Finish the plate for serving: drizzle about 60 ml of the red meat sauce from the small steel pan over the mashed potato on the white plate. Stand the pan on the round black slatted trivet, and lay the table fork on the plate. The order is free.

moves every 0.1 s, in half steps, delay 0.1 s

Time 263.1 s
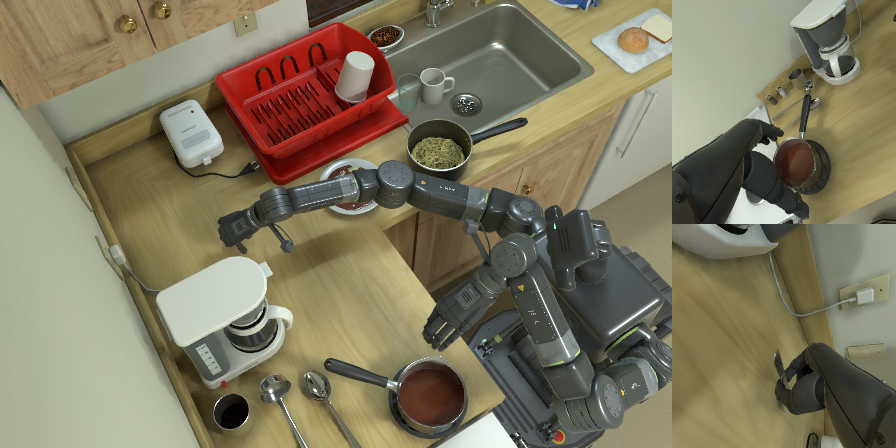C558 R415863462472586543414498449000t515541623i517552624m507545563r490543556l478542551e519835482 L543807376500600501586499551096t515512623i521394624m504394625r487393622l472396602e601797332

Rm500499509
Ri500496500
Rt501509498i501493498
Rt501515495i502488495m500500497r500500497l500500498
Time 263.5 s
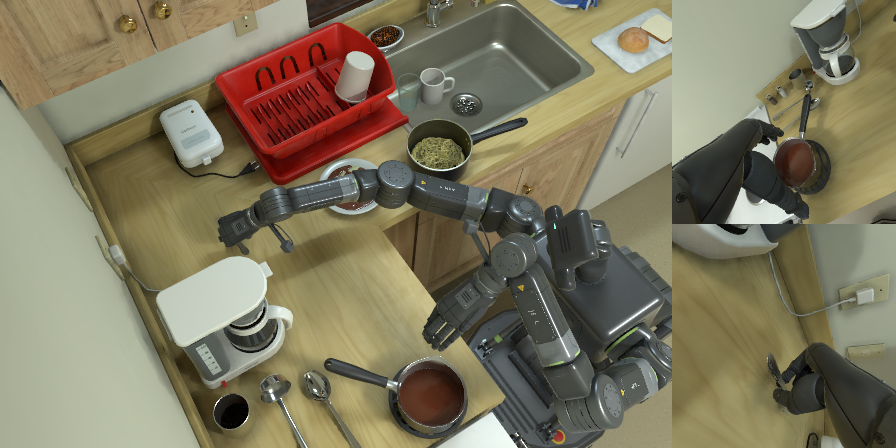C558 R415863462472586543414498449000t515537625i517553626m506543574r490540566l479539559e518835482 L543807376500600501586499551096t515512623i521394624m504394625r487393622l472396602e601797332

Rt501513496i502491496l501500497
Rt501512496i501491496m500500497
R504494500m500500497r500500497l501501497
R505492501i501490496m500500497
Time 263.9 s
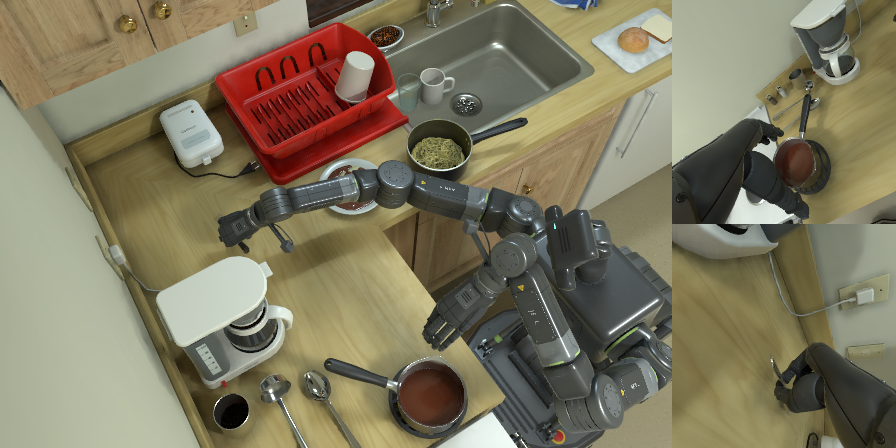C558 R415863462472586543414498449000t515541624i517551625m506543571r490540563l479539557e519835482 L543807376500600501586499551096t515512623i521394624m504394625r487393622l472396602e601797332

R505488501m500500497r500500497l500500498
R506488503m500500497r500501497l500500498
R508486502m500500497l500500498
R511486503m500500497r500501497l500501498
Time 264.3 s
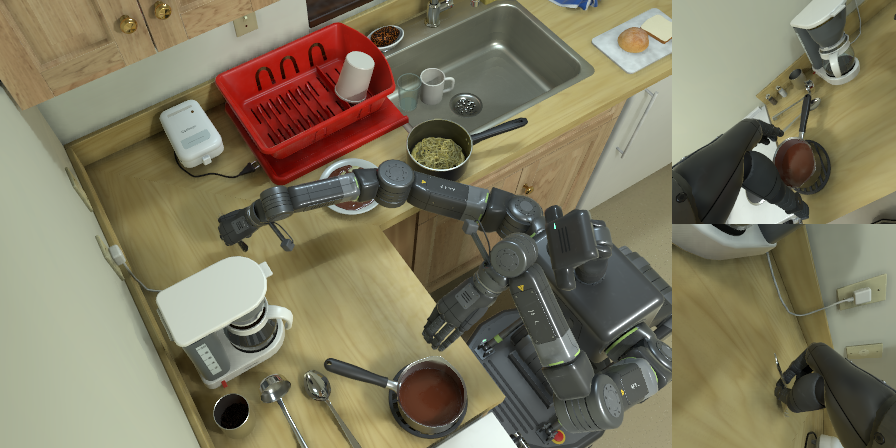C558 R415861463472586543414498449000t515541624i517551625m506544567r490540559l479539554e519834483 L543807376500600501586499551096t515512623i521394624m504394625r487393622l472396602e601797332

R510484501m500500497r500501498
R510484501m500501498l500501499
R509486499t501508497i501493497m500501498r500501499l500501499
R509490499t501508498m500501499r500501499
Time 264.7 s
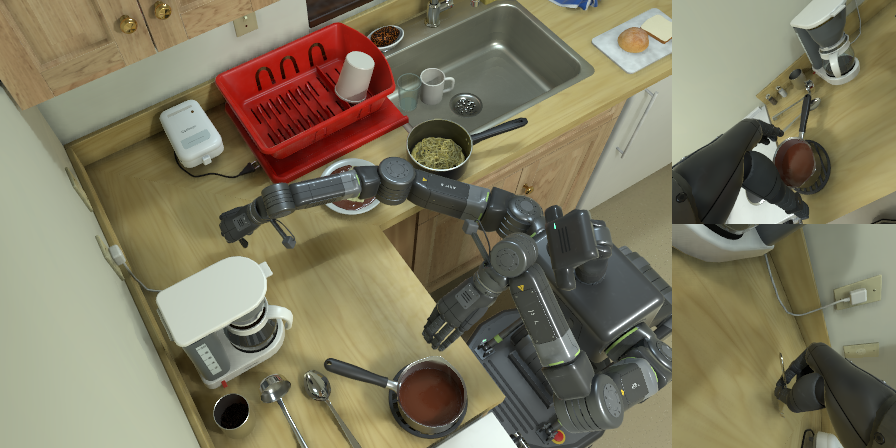C558 R416859463472586543414498449000t515541624i517551625m507544564r490541557l478541552e519833485 L543807376500600501586499551096t515512623i521394624m504394625r487393622l472396602e601797332

R507492500l500501499
Rr499501499
hold
hold
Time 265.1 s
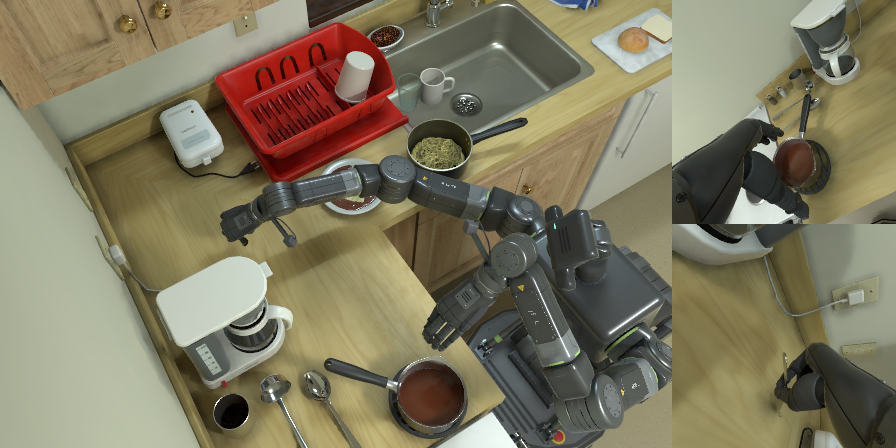C558 R417858464472586543414498449000t515541624i517552625m507545563r490542556l478542551e520833485 L543807376500600501586499551096t515512623i521394624m504394625r487393622l472396602e601797332

R504498500t501506498i501494498
R506500499t501505498i501495498m500500501r500500501l501500501
R506502499t501504499i501495499m500500502r500500502l501499502
R506506499i501496499m500499503r500499503
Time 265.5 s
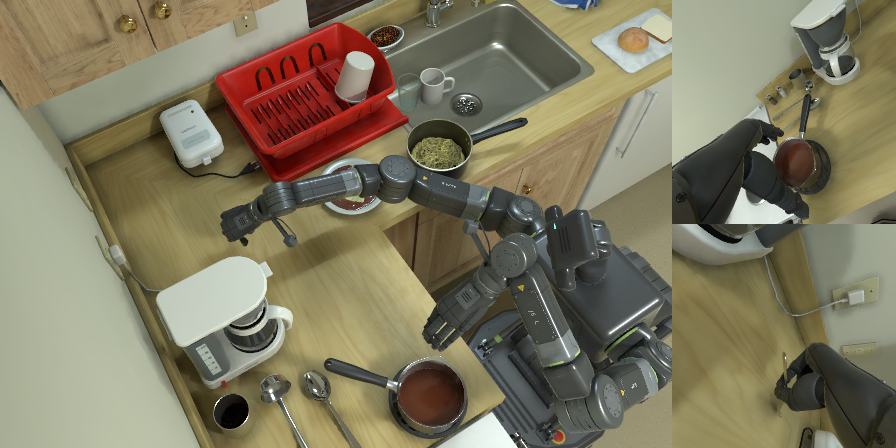C558 R417859463472586543414498449000t515541624i517552625m507545563r490543556l478542551e520833486 L543807376500600501586499551096t515512623i521394624m504394625r487393622l472396602e601797332

R505508497t500503499m500499503l501499502
R507510496t500504499r500499502
R506510494m500500502l500500502
R506510494i500495499l500500501
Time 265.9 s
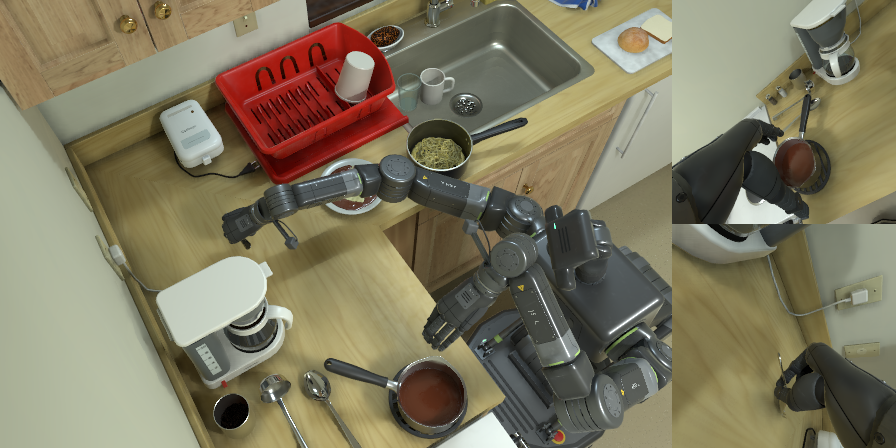C558 R418861463472586543414498449000t515541624i517552625m507544566r490541559l479541554e520834487 L543807376500600501586499551096t515512623i521394624m504394625r487393622l472396602e601797332

R505512497r500500501
R508512498
R508512498t501506498i501494498
R507510496
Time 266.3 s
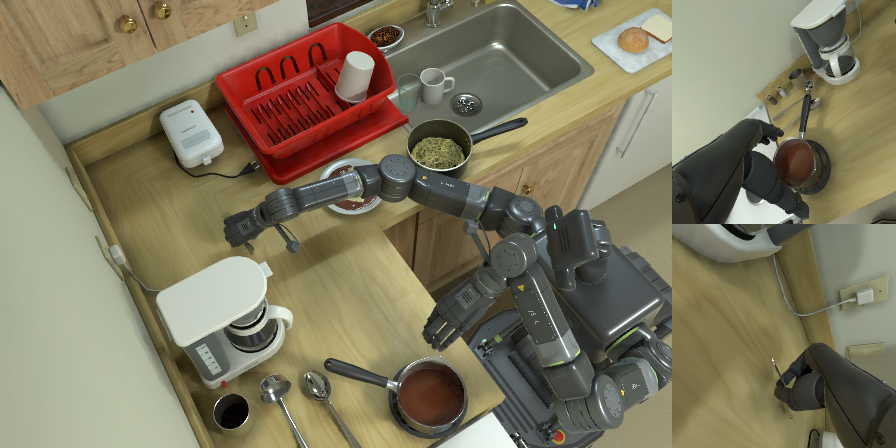C558 R418864462472586543414498449000t515541625i516552626m507544568r490541560l478541554e520836489 L543807376500600501586499551096t515512623i521394624m504394625r487393622l472396602e601797332

R504508495
R504506495
R503504498
R504502500t501505499
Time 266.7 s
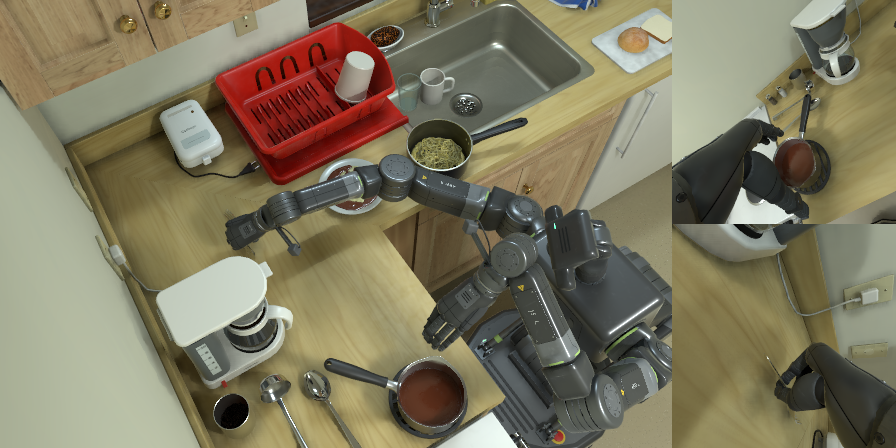C558 R419867462472586543414498449000t515541624i516552626m507544568r490541560l478541554e520837489 L543807376500600501586499551096t515512623i521394624m504394625r487393622l472396602e601797332

Rt500500499i500499499m500500502r500500501l501500501
Rt500492500i499508500m500500505r500499503l500500502
Rt500486500i498515500m500500506r500499505l500500503
Rt500487500r500499505l500500502
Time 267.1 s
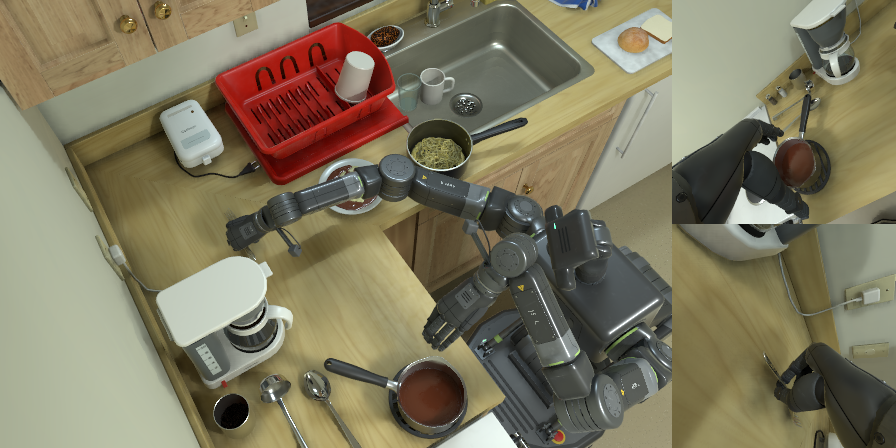C558 R419867462472586543414498449000t515539624i516553625m507544570r490541561l478540555e520837489 L543807376500600501586499551096t515512623i521394624m504394625r487393622l472396602e601797332

Ri499509500r500500502l500500502
Rr500500501
hold
Rl501499501
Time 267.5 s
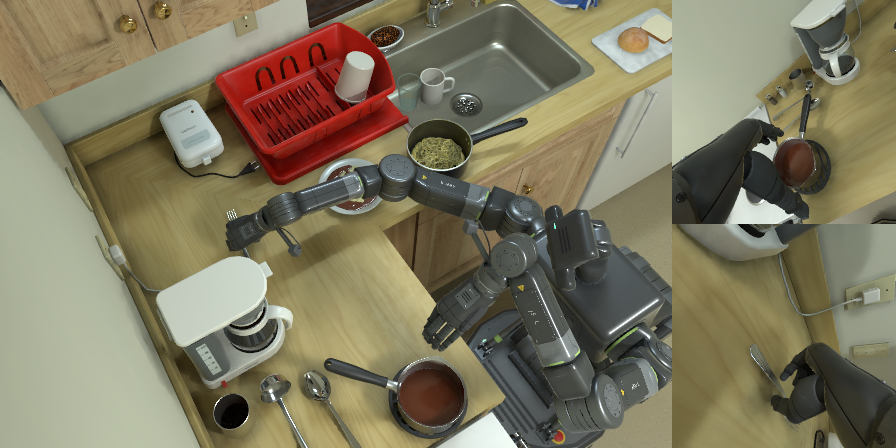C558 R419867462472586543414498449014t515527624i515567626m507544574r490540566l478540558e520837489 L543807376500600501586499551096t515512623i521394624m504394625r487393622l472396602e601797332

hold
hold
Rl500499501
hold
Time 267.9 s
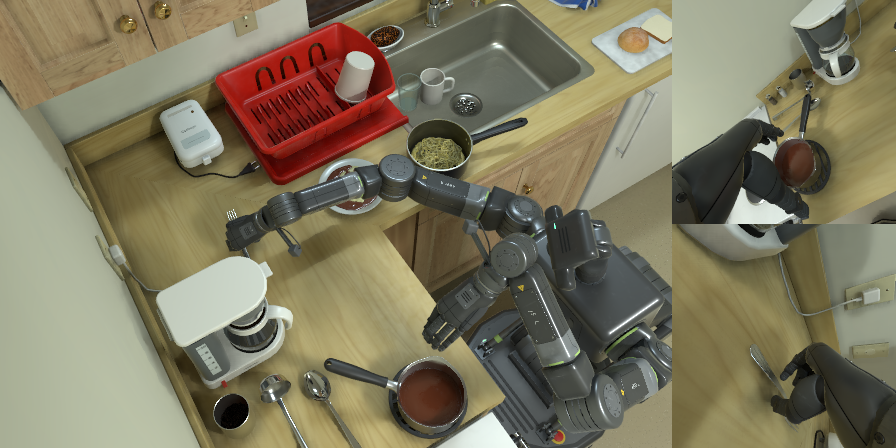C558 R419867462472586543414498449014t515526624i515567626m507544574r490540566l479539559e520837489 L543807376500600501586499551096t515512623i521394624m504394625r487393622l472396602e601797332

hold
hold
hold
R503496501500504500500
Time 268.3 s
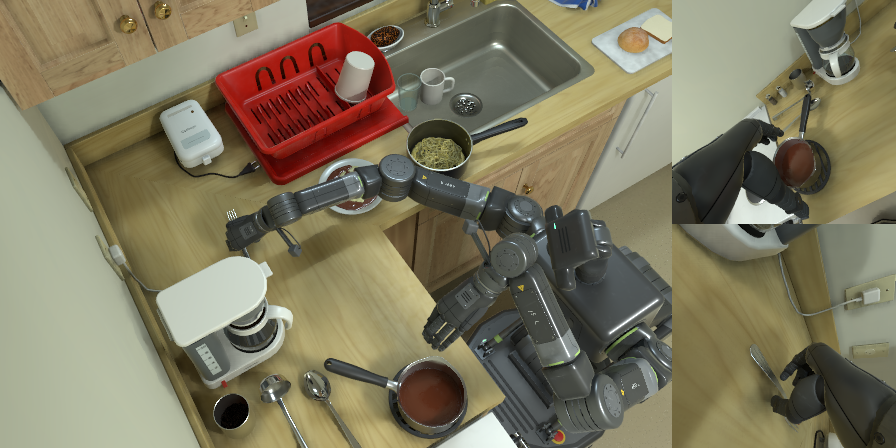C558 R419867462472586543414498449014t515526624i515567626m507544574r490540566l478539560e520837489 L543807376500600501586499551096t515512623i521394624m504394625r487393622l472396602e601797332

R503496501500506500500
R501496502500508500500
R500496504500510500500
R498494508500514500500
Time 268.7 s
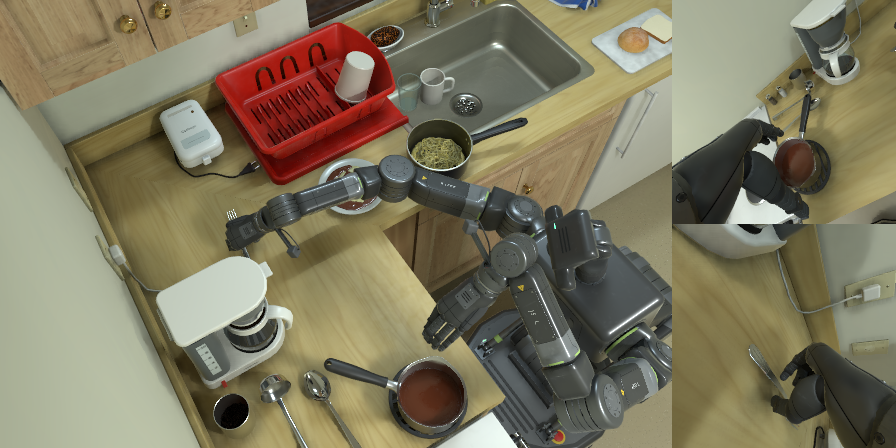C558 R419867462474586544412498452014t515526624i515567626m507544574r490540566l478539560e520837488 L543807376500600501586499551096t515512623i521394624m504394625r487393622l472396602e601797332

R498494508500514500500
R498496508500514500500
R499496505500512500500
R500496504501510502500
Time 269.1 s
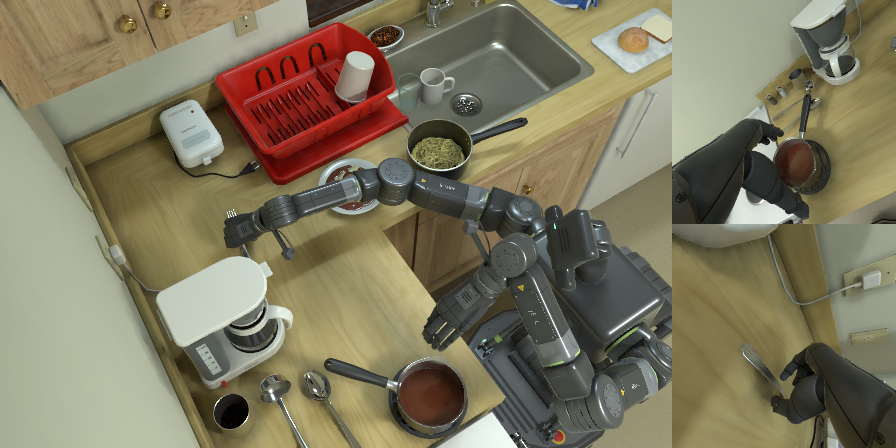C558 R418867464479586546408498462014t515526624i515567626m507544574r490540566l478539560e519836484 L543807376500600501586499551096t515512623i521394624m504394625r487393622l472396602e601797332

R502496503501506502500
hold
hold
hold
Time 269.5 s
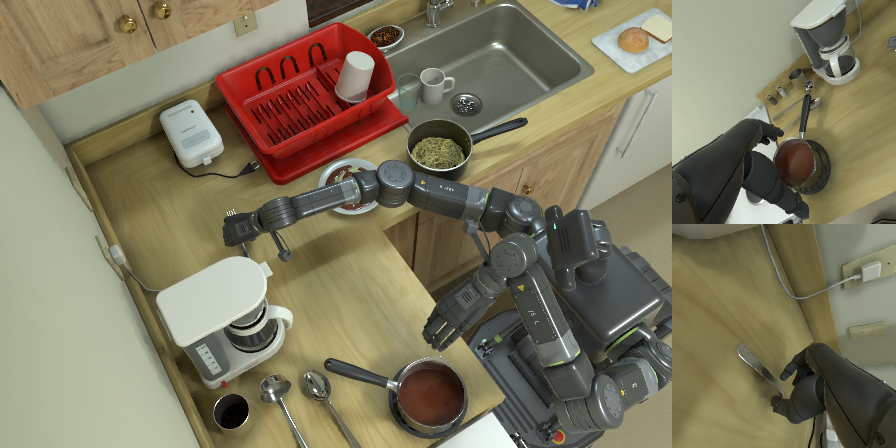C558 R417867465480586547406498465014t515526624i515567626m507544574r490540566l478539560e519836484 L543807376500600501586499551096t515512623i521394624m504394625r487393622l472396602e601797332

R505496497t500505500i500494500
R507496496
hold
Rt500504500i501494500
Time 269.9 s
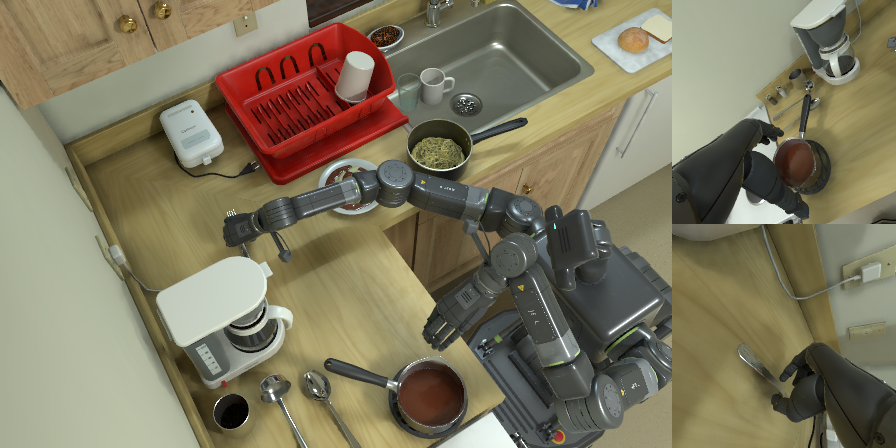C558 R418867464480586547406498465009t515529624i515563626m507544574r490540566l478539560e519836484 L543807376500600501586499551096t515512623i521394624m504394625r487393622l472396602e601797332

Rt500503500i501494500
Rt500504500i501494500
Rt500504500i501494500
Rt500504500i501494499
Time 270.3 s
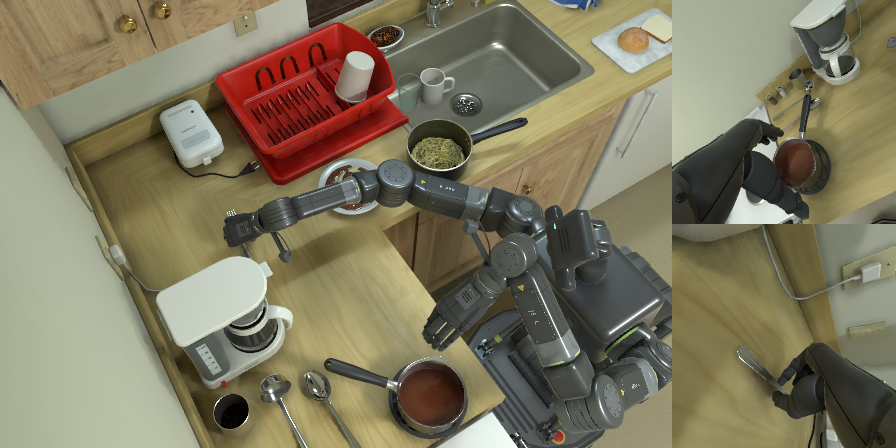C558 R418867464480586547406498465002t515533624i516557626m507544574r490540566l478539560e519836484 L543807376500600501586499551096t515512623i521394624m504394625r487393622l472396602e601797332

Rt500502500i500498499
Rt501504499i501494498l501500499
Rt501507497i501492497m500500497r500500497l501500497
hold
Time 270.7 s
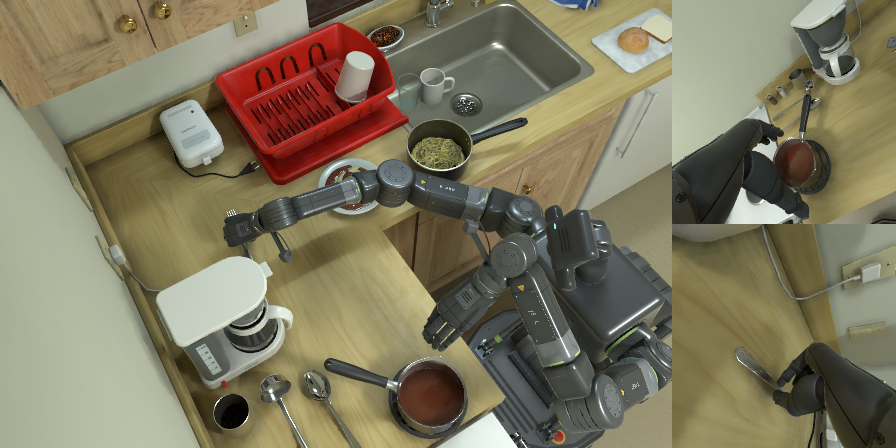C558 R418867464480586547406498465000t515535625i516554626m507544574r490540566l478539560e519836484 L543807376500600501586499551096t515512623i521394624m504394625r487393622l472396602e601797332

Rt501508498m500500497r500500497
Rm500500497r500500497l501501497
Rm500500497
Rt501507498m500500497r500500497
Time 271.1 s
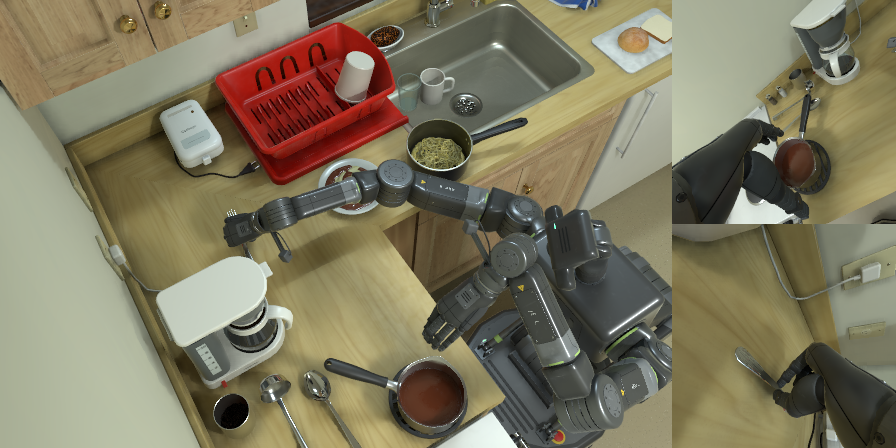C558 R418867464480586547406498465000t515535624i516553625m507544570r490540562l479539556e519836484 L543807376500600501586499551096t515512623i521394624m504394625r487393622l472396602e601797332

Rm500500497r500501497l500501498
hold
Rm500500497
Rt501508498r500501499l500501499
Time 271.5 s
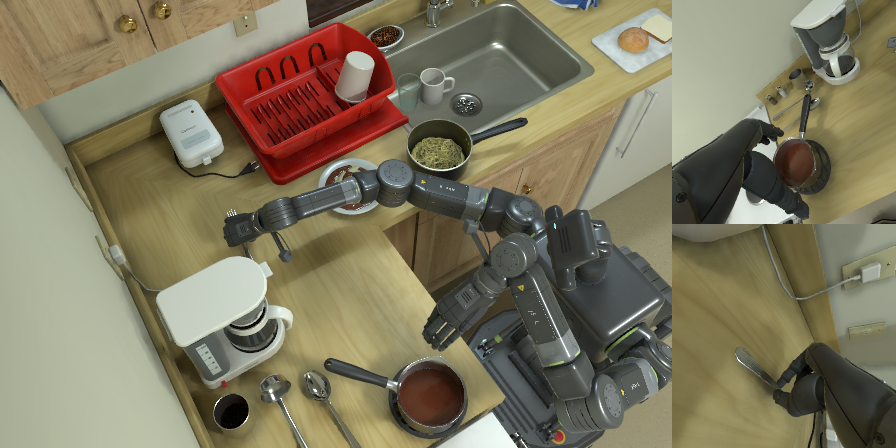C558 R418867464480586547406498465000t515535624i516553625m507544566r490541559l479541553e519836484 L543807376500600501586499551096t515512623i521394624m504394625r487393622l472396602e601797332

R502494499
R503492498
R504488500r499501499
R506486499
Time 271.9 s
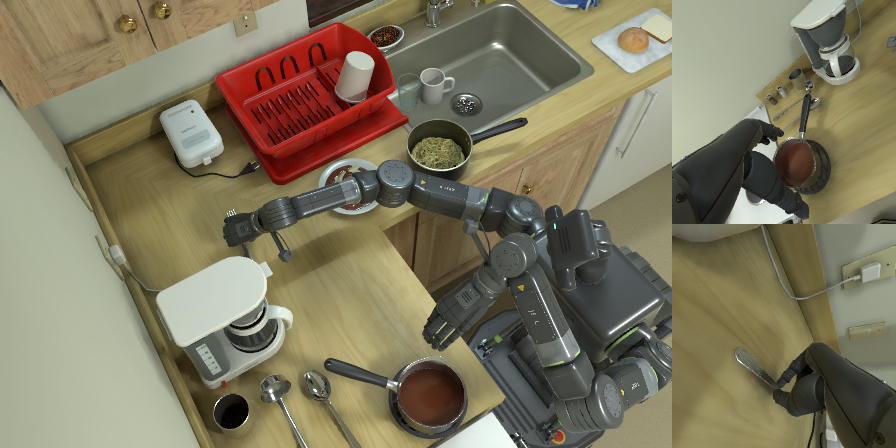C558 R418866464480586547406498465000t515536624i516553625m507544565r490541558l479541552e519836484 L543807376500600501586499551096t515512623i521394624m504394625r487393622l472396602e601797332

R507486500t501503499i501496499e500488496
R506484499t500501500m500500502r500500501l500499501e500488496
R505480497500500500500r500500502l500499502
R505486497t500503501i500500501m500499509r500498508l501498507
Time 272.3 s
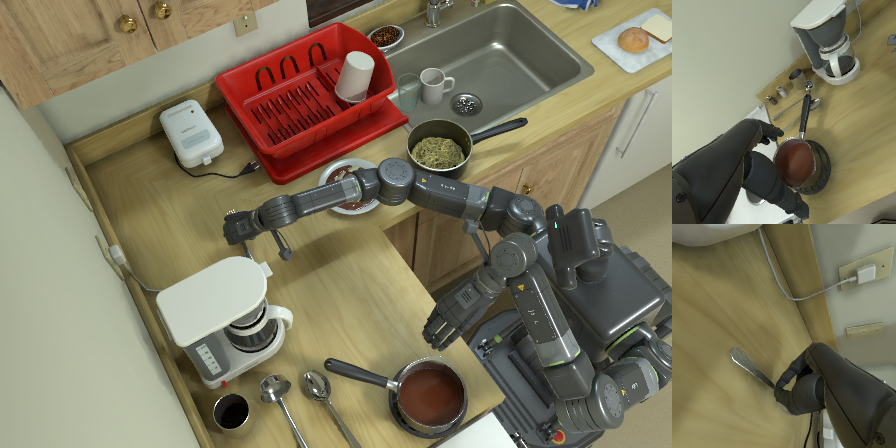C558 R418864464480586547406498465000t515538624i517551625m507544565r490542558l478541553e519834484 L544807376500600501586499551096t515512623i521394624m504394625r487393622l472396602e601797331

hold
Rt500505500
R504496500t500505498i500495498l500500501
Rt501505498i501494498r500500499
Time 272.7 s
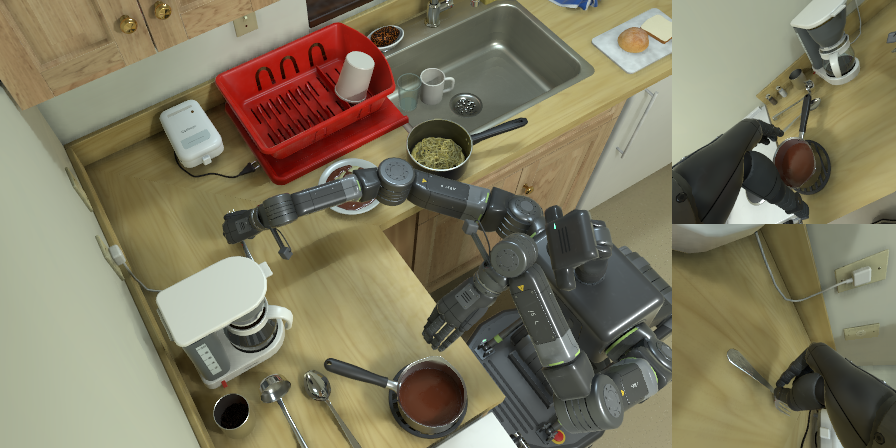C558 R418862464481586547406498465000t515540625i517553626m507543574r490540566l479539559e519833484 L543807376500600501586499551096t515512623i521394624m504394625r487393622l472396602e601797332

Rt501499499i500500499r500500499
R503498501500498500500t500492500i499510501r501500500
Rt500488500i498514500r500500501
R504500502500498500500t500489500i498513500
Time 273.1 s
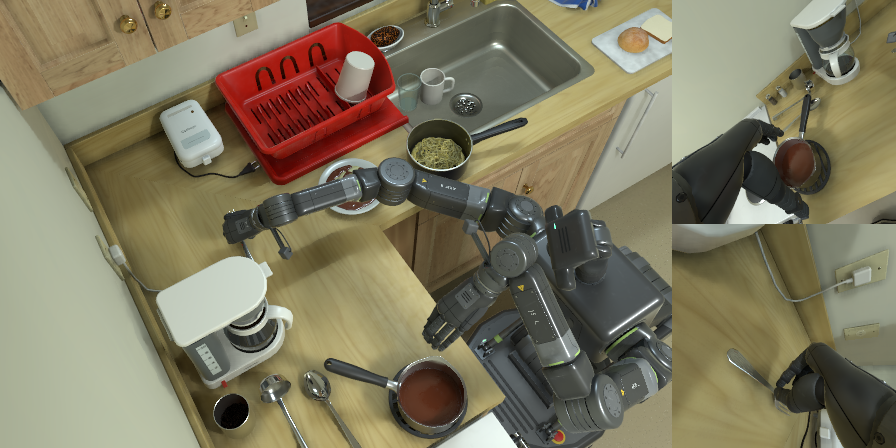C558 R418862464480586547407498465000t515537624i516556626m507543574r490540565l478539559e519833484 L543807376500600501586499551096t515512623i521394624m504394625r487393622l472396602e601797332

R504500502500496500500
R504500502
R504500502i500501500
R503502501500498500500
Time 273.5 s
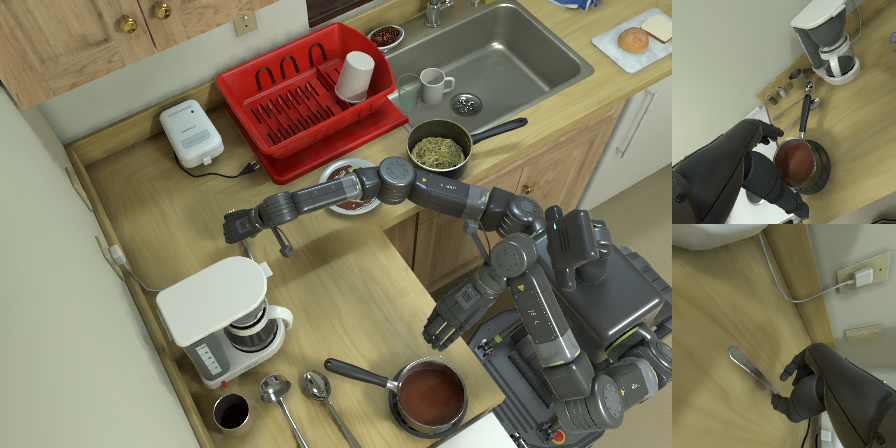C558 R418863465480586547407498463012t515528624i515566625m507543574r490540566l478539559e519834485 L543807376500600501586499551096t515512623i521394624m504394625r487393622l472396602e601797332

R503504501
R504504502501498502500
R504506502
R504506502
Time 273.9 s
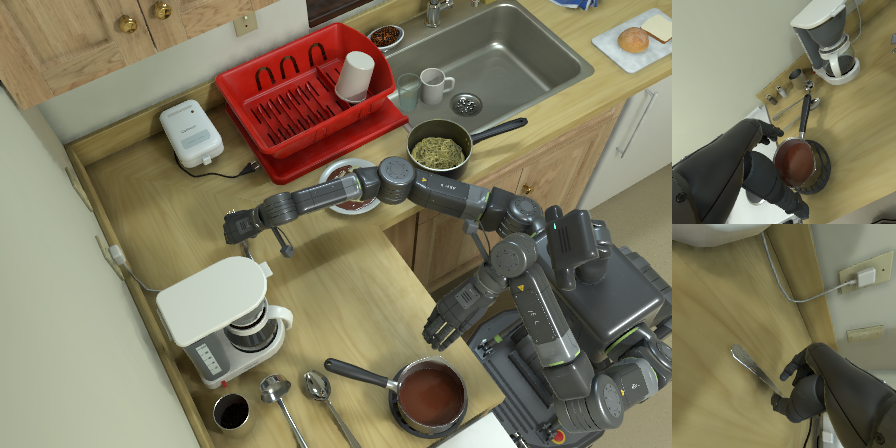C558 R418864465479586547408498462012t515528624i515566625m507543574r490540566l478539559e520835486 L543807376500600501586499551096t515512623i521394624m504394625r487393622l472396602e601797332

R503506498
R503504498
R503502498
R502502499
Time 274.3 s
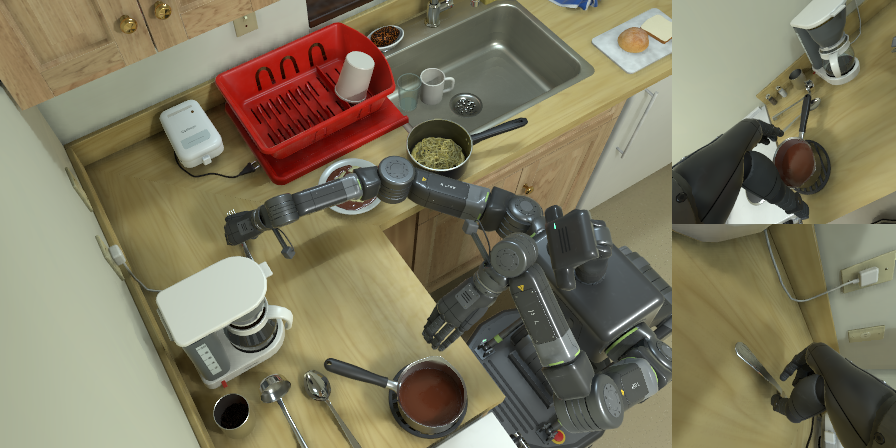C558 R418866465479586547408498462012t515528624i515566625m507543574r490540566l478539559e519835486 L543807376500600501586499551096t515512623i521394624m504394625r487393622l472396602e601797332

hold
R504500500
hold
hold
